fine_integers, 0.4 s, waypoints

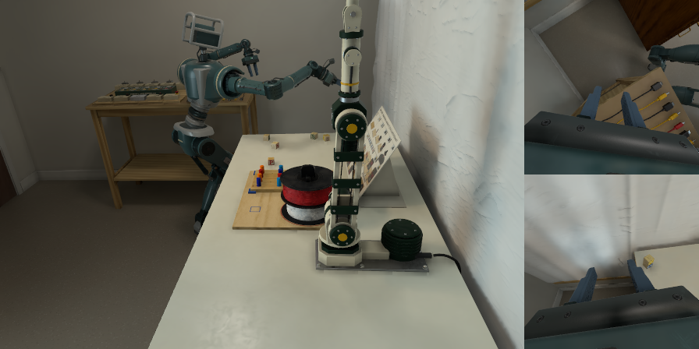R 523 -620 245, 67 -55 -50, -63 -78 1, 56. L 503 167 211, 1 -34 -94, -100 0 -1, 36. Base. Camera -1163 -2054 786, 54 72 -44, 78 -62 -6
52277,-62014,24476,23238,-8110,13304,5560,50349,16712,21140,20320,-20377,3666,3642,0,0,0

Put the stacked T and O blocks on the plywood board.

53358,-73526,15183,23238,-8109,13303,5560,50349,16717,21139,20334,-20388,3677,3642,36,6,0
